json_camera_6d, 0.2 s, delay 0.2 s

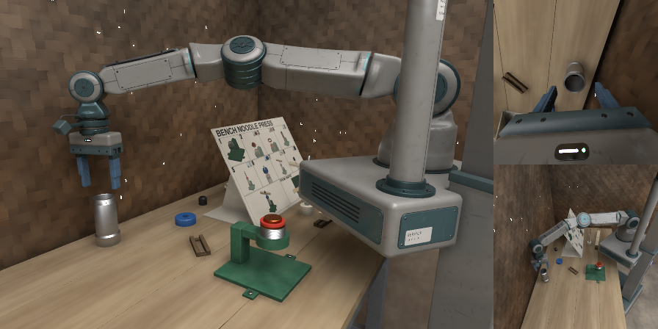R -351 43 802, 1 97 24, -96 -6 26, 74. Base. Camera 390, 0 -97 -24
{"arm": {"position": [-0.351, 0.043, 0.802], "rotation": [-0.266, 0.236, -0.935, -0.964, -0.055, 0.261], "gripper": 0.074}, "base": [0.000, 0.000, 0.000]}

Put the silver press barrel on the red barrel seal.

{"arm": {"position": [-0.351, 0.049, 0.803], "rotation": [-0.268, 0.236, -0.934, -0.963, -0.058, 0.262], "gripper": 0.074}, "base": [0.000, 0.000, 0.000]}
